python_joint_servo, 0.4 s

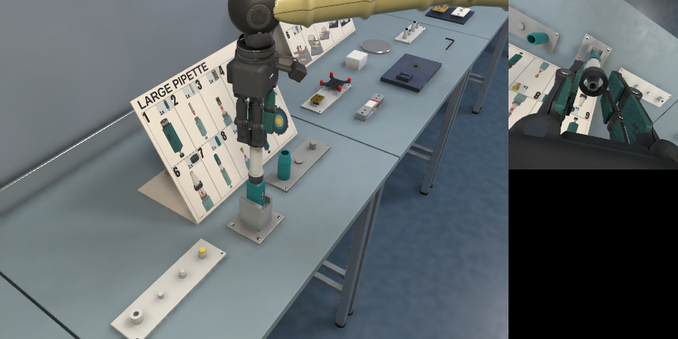R joints 128 35 57 86 -59 -84 -149, 816 -207 1055, 0 0 -100, -18 98 0, 36. Torso joints 513. Camera 418 377 1554, 43 -63 -65, -82 -57 0
arm.servo_j([2.229, 0.611, 0.998, 1.506, -1.035, -1.472, -2.606])
arm.gripper.move(0.036)
torso.move(0.513)

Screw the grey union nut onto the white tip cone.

arm.servo_j([2.224, 0.611, 0.994, 1.509, -1.038, -1.464, -2.605])
arm.gripper.move(0.030)
